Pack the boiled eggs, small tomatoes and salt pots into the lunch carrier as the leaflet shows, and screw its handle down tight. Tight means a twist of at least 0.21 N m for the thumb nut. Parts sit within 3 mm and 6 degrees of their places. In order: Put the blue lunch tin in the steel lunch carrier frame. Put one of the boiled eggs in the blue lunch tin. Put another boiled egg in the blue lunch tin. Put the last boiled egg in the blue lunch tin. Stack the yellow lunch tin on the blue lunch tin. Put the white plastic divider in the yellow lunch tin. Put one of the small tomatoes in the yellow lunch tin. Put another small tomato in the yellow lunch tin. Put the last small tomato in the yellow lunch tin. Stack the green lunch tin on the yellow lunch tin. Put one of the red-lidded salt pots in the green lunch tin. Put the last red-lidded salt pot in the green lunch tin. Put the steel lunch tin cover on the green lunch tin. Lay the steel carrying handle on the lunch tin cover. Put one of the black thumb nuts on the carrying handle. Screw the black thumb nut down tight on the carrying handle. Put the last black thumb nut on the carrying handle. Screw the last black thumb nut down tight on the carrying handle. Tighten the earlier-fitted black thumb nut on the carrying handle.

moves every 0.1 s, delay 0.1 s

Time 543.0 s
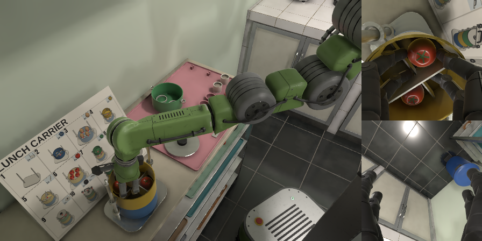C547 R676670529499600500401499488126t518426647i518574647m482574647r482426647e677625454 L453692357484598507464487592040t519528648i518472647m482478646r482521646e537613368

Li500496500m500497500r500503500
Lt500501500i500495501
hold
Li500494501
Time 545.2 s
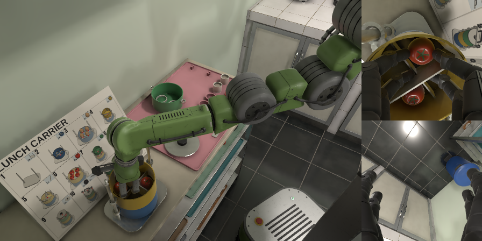C547 R676670529499600500401499488126t518426647i518574647m482574647r482426647e677625454 L453691357484598507464487592030t519522647i518476646m482481646r482517645e537613368

Lt500501500i500499500m500500499
Lm500499500r500502500
Lt500502500i500498500m500498500r500503500
Lm500498500
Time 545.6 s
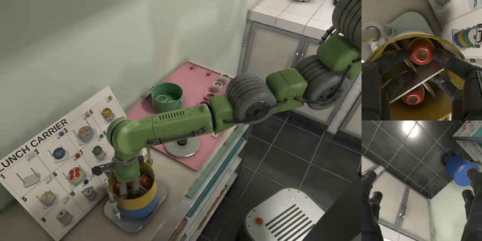C547 R676670529499600500401499488126t518426647i518574647m482574647r482426647e677625454 L453691357484598507464487592032t519523647i518475646m482481646r482517645e537613368

Li500499500
L501497499
L501491499
L501485499m500498501r500503501
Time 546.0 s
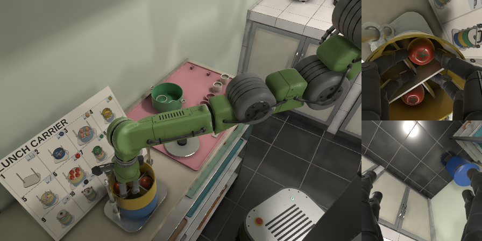C547 R676670529499600500401499488126t518426647i518574647m482574647r482426647e677625454 L453691357484598507464487592034t519524647i518474646m482479646r482520645e537613368

L502480499i500501500m500497501r500504501
L501475500498500497500i500502500
L501471500496500491500m500498500r500503500
L500471501495501488500
